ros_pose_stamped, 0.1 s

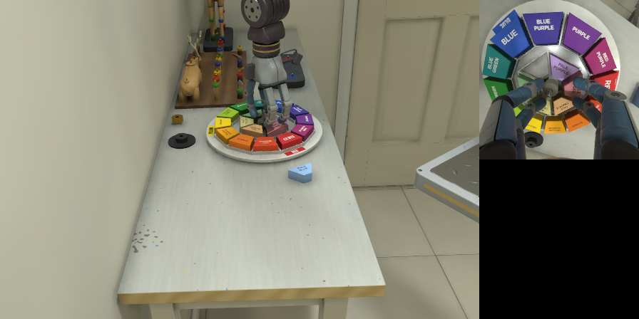R 792 106 55, 0 -1 -100, -100 10 0, 44, tips 18 -30 146, 18 30 145, -18 30 146, -18 -30 146. Base. Camera 14 685 550, 71 -45 -54, -56 -83 -5
pose: {position: {x: 0.7920, y: 0.1057, z: 0.0548}, orientation: {x: 0.672, y: -0.740, z: 0.001, w: 0.002}}
gripper: {position: 0.0437}
thumb: {thumb_x: 0.0184, thumb_y: -0.0300, thumb_z: 0.1464}
index: {index_x: 0.0184, index_y: 0.0297, index_z: 0.1451}
middle: {middle_x: -0.0184, middle_y: 0.0297, middle_z: 0.1460}
ring: {ring_x: -0.0184, ring_y: -0.0298, ring_z: 0.1464}
base: {forward: 0.0000, left: 0.0000, turn_left: 0.000}

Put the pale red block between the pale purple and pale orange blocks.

pose: {position: {x: 0.7912, y: 0.1078, z: 0.0488}, orientation: {x: 0.673, y: -0.740, z: 0.002, w: -0.001}}
gripper: {position: 0.0443}
thumb: {thumb_x: 0.0184, thumb_y: -0.0301, thumb_z: 0.1464}
index: {index_x: 0.0184, index_y: 0.0307, index_z: 0.1471}
middle: {middle_x: -0.0184, middle_y: 0.0297, middle_z: 0.1470}
ring: {ring_x: -0.0184, ring_y: -0.0303, ring_z: 0.1464}
